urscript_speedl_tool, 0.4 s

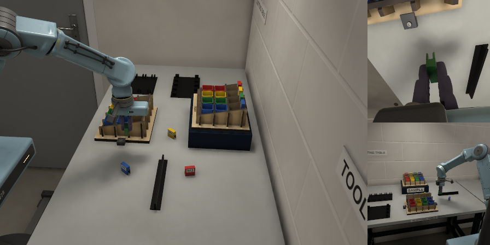R -179 620 910, 0 100 0, 100 0 1, 11. Base. Camera 731, 1 55 83, 100 -2 0

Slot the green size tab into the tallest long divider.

speedl(in_tool([0.248, 0.072, -0.041, 0.00, 0.00, 0.10]), a=5)
rq_move(255)
set_base([0.000, 0.000, 0.000])
